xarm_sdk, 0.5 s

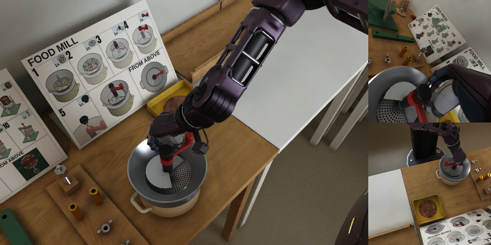R 469 -44 205, 0 0 -100, 90 44 0, 21, tips 6 22 103, 19 58 105, 4 53 104, -8 36 47, -18 35 43. Base. Camera 189 223 804, 39 -47 -79, -77 -64 0
arm.set_servo_cartesian([469.3, -44.4, 205.1, 180.0, 0.3, 116.1])
arm.set_gripper_position(222)
arm.move_thumb(6.3, 22.0, 102.9)
arm.move_index(19.5, 58.0, 104.6)
arm.move_middle(4.5, 53.3, 103.8)
arm.move_ring(-8.3, 35.8, 47.5)
arm.move_little(-18.4, 35.2, 42.9)
base.move(0.0, 0.0, 0.0)

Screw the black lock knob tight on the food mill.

arm.set_servo_cartesian([466.5, -38.3, 205.5, 180.1, 0.0, 116.1])
arm.set_gripper_position(272)
arm.move_thumb(6.8, 18.9, 102.9)
arm.move_index(19.2, 61.5, 104.7)
arm.move_middle(4.6, 56.5, 103.9)
arm.move_ring(-8.4, 35.1, 47.9)
arm.move_little(-18.2, 35.3, 43.0)
base.move(0.0, 0.1, 0.0)
